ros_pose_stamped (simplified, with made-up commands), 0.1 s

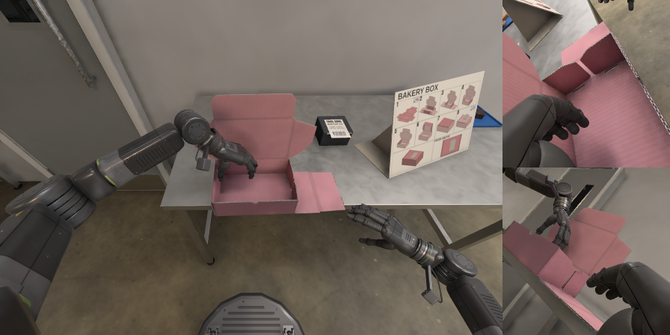R 340 -324 809, 49 63 -60, 34 49 80, 96, tips 16 -12 123, 21 106 124, 4 106 125, -13 107 122, -28 103 103. L 476 47 892, 0 6 -100, -20 98 6, 78, tips 16 -1 124, 21 -94 125, 4 -94 125, -13 -94 122, -28 -95 107. Base. Head 0 48. Camera 84 -1 1397, 65 0 -76, 0 -100 0
right_pose: {position: {x: 0.3395, y: -0.3239, z: 0.8090}, orientation: {x: 0.277, y: 0.850, z: 0.423, w: 0.151}}
right_gripper: {position: 0.0960}
right_thumb: {thumb_x: 0.0156, thumb_y: -0.0120, thumb_z: 0.1228}
right_index: {index_x: 0.0212, index_y: 0.1059, index_z: 0.1239}
right_middle: {middle_x: 0.0042, middle_y: 0.1061, middle_z: 0.1253}
right_ring: {ring_x: -0.0126, ring_y: 0.1066, ring_z: 0.1217}
right_little: {little_x: -0.0275, little_y: 0.1031, little_z: 0.1029}
left_pose: {position: {x: 0.4757, y: 0.0469, z: 0.8917}, orientation: {x: -0.099, y: 0.995, z: 0.030, w: 0.005}}
left_gripper: {position: 0.0779}
left_thumb: {thumb_x: 0.0158, thumb_y: -0.0008, thumb_z: 0.1245}
left_index: {index_x: 0.0209, index_y: -0.0937, index_z: 0.1254}
left_middle: {middle_x: 0.0038, middle_y: -0.0937, middle_z: 0.1252}
left_ring: {ring_x: -0.0127, ring_y: -0.0941, ring_z: 0.1218}
left_little: {little_x: -0.0275, little_y: -0.0953, little_z: 0.1069}
base: {forward: 0.0000, left: 0.0000, turn_left: 0.000}
head: {pan: 0.000, tilt: 0.839}

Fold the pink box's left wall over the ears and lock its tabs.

right_pose: {position: {x: 0.3369, y: -0.3202, z: 0.8137}, orientation: {x: 0.273, y: 0.859, z: 0.411, w: 0.138}}
right_index: {index_x: 0.0212, index_y: 0.1053, index_z: 0.1239}
right_middle: {middle_x: 0.0045, middle_y: 0.1067, middle_z: 0.1249}
right_ring: {ring_x: -0.0127, ring_y: 0.1061, ring_z: 0.1216}
right_little: {little_x: -0.0278, little_y: 0.1045, little_z: 0.1025}
left_pose: {position: {x: 0.4742, y: 0.0460, z: 0.8885}, orientation: {x: -0.099, y: 0.995, z: 0.009, w: 0.007}}
left_gripper: {position: 0.0754}
left_thumb: {thumb_x: 0.0158, thumb_y: -0.0019, thumb_z: 0.1245}
left_index: {index_x: 0.0209, index_y: -0.0947, index_z: 0.1253}
left_middle: {middle_x: 0.0039, middle_y: -0.0948, middle_z: 0.1252}
left_ring: {ring_x: -0.0127, ring_y: -0.0952, ring_z: 0.1217}
left_little: {little_x: -0.0275, little_y: -0.0958, little_z: 0.1068}
base: {forward: 0.0003, left: 0.0002, turn_left: 0.001}
head: {pan: -0.003, tilt: 0.837}
